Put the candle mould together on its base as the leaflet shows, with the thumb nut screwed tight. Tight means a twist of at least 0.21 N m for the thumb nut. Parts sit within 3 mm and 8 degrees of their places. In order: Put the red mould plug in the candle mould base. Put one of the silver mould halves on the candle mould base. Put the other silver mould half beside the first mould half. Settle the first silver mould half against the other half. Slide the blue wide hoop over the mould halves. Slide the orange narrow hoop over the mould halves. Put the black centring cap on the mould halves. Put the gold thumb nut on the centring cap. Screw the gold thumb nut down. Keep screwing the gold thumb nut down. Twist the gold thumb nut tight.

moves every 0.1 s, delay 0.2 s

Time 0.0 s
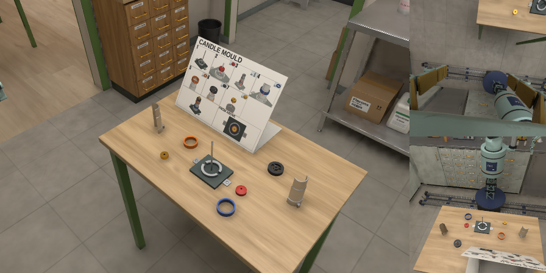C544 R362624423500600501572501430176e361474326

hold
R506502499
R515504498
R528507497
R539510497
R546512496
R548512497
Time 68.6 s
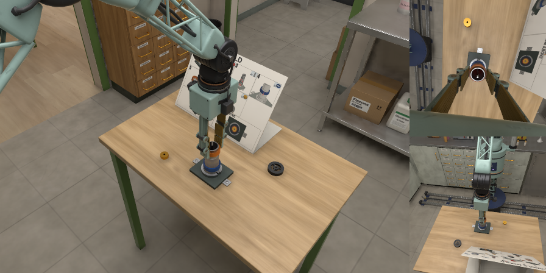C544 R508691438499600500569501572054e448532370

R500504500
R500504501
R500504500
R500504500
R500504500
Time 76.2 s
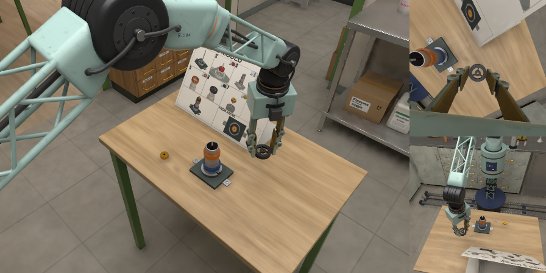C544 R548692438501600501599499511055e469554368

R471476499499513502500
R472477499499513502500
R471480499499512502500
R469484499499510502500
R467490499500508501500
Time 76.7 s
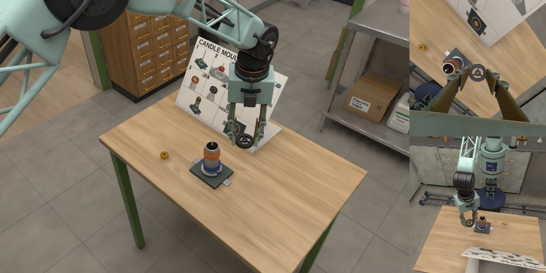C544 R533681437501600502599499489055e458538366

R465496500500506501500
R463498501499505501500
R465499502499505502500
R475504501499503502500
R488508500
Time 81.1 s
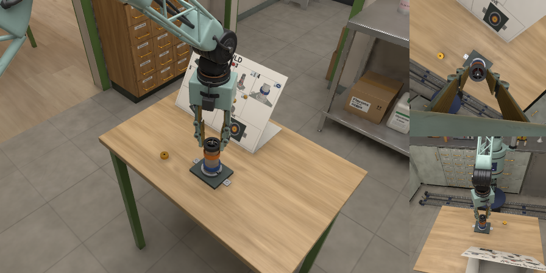C544 R508686438499600501596501471055e446528368

R499503500
R499503500
R499504500
R500504500
R500505500
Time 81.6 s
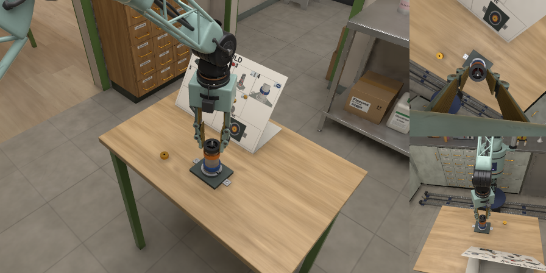C544 R508687437500600501596501471055e446529369

R500500500
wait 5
R500500500500500500517
hold
hold
hold
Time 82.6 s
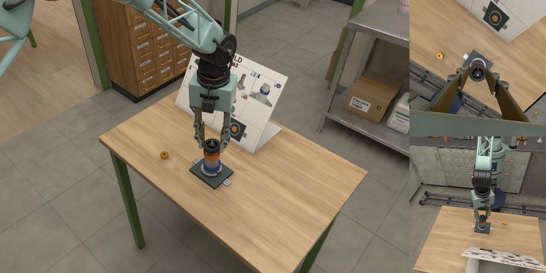C544 R508687437500600501596501471055e446529369

hold
hold
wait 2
R499493500
R499485500
R495477502
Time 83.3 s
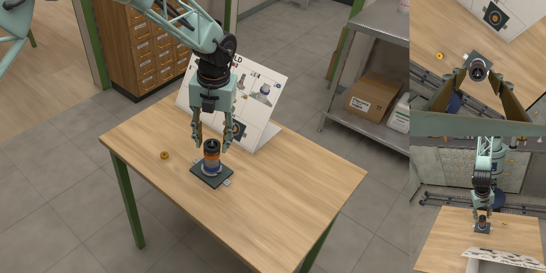C544 R508687437500600501596501471072e446529369

R490477505500499501500
R480484509
R472493513
R468500514
R468504514499500500497
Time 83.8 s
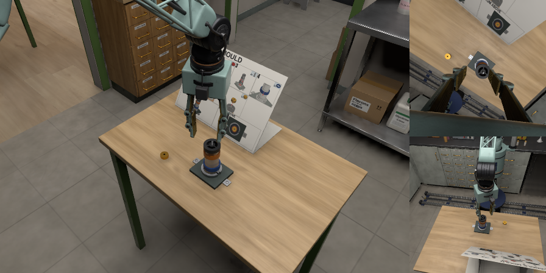C544 R502677440499600502596501472072e442523367

R469511512
R469517512500500501492
R471521511
R471521511500500501494
R471520511
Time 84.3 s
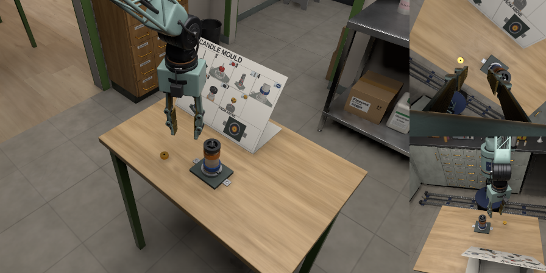C544 R486681446500600501596500472064e433522373

R472519511501500501495
R475521509
R479525507501500500495
R484531505
R488533504
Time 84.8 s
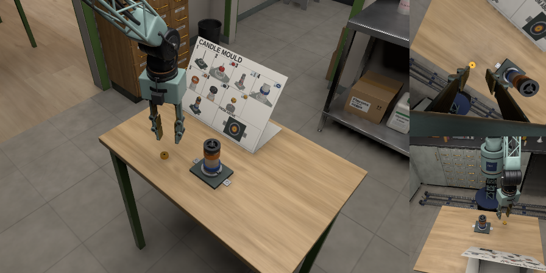C544 R470694452499600501596501472050e427526380

R493528504
R495520502
R498509501
hold
R500500500
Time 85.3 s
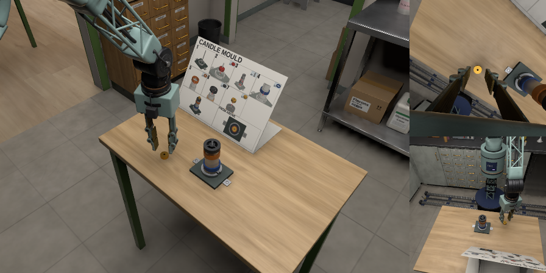C544 R466707454499600500596501472048e427534387

hold
R500501500500500500503
R500503500500500500503
R500506500500500500496
R500511500
R501514500500500500496
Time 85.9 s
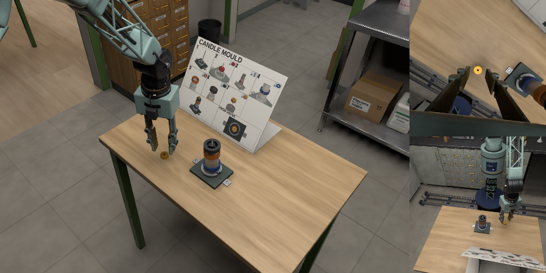C544 R465708454499600501596501472051e427535388

R501515500
R501514500
R500511500
R500509500
hold
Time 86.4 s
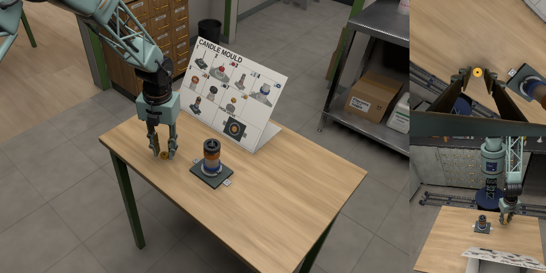C544 R466715454499600501596501472043e429539390

R500501500500500500503
R500499501500500500503
R500500501500500500503
R500500500500500500503
R500500500500500500496
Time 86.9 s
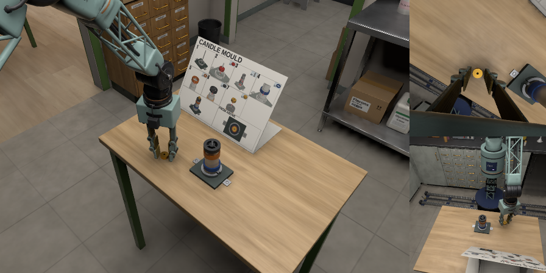C544 R466718454499600501596501472043e429541391

hold
hold
R500500500500500500481
hold
hold
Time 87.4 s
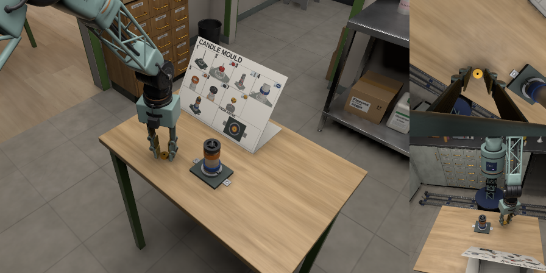C544 R466718454499600501596501472039e429541391

hold
hold
R500500500500500500493
R500500500500500500504
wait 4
R501494499500496500500
R502487499500492500500
R504477498500487500500
R506472498500484500500
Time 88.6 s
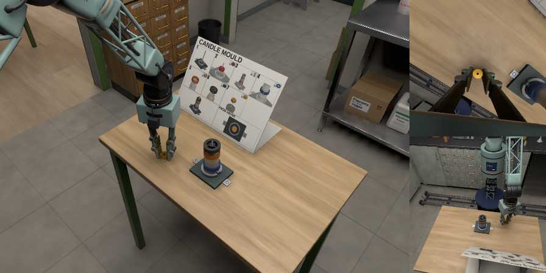C544 R466717454499600501597501474029e429540391

R507471498500483501500
R507473498499482501500
R509479496499482500500
R511483495500482500500
R511485494500482500500
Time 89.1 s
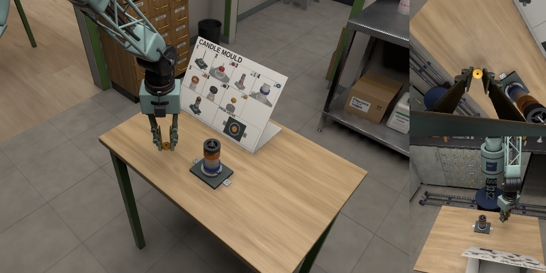C544 R469703453498600501600502503029e428532385

R511485495500482500500
R511484495499482500500
R512484495499482500500
R512485495500482500500
R512484494500483500500
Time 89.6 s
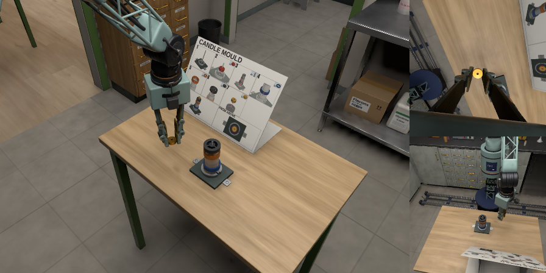C544 R475694450498600500593501536029e430527380

R511484495500483499500
R511484496500482499500
R511484496499482500500
R511484496499482500500
R512486496500482500500
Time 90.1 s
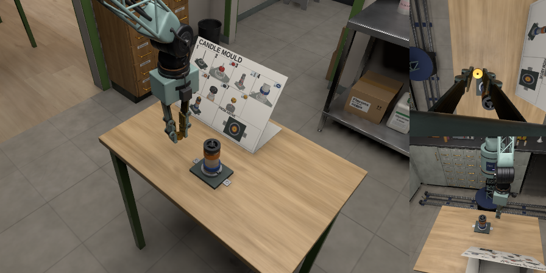C544 R481686448499600500576501565029e431523375

R512485496500483500500
R512485496500483500500
R512487496500482500500
R514493494500482500500
R517498493500482499500
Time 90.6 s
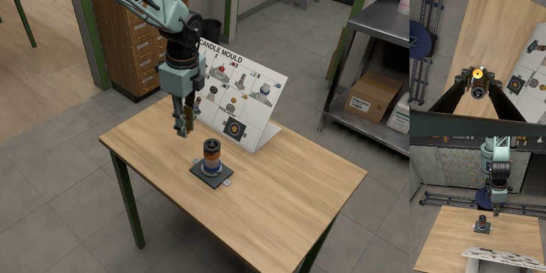C544 R488678446499600500550501587029e433521371

R518501493500482500500
R517500493500483500500
R517499493500483499500
R517500492500482499500
R517499492500482499500
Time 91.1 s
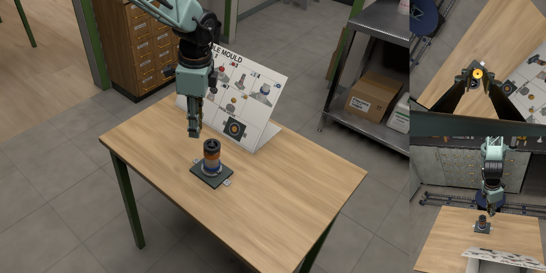C544 R496676443498600499518501598029e437521368

R517500493500482500500
R516499494500482499500
R516501494500483499500
R511504495500489499500
R506507497500495500500
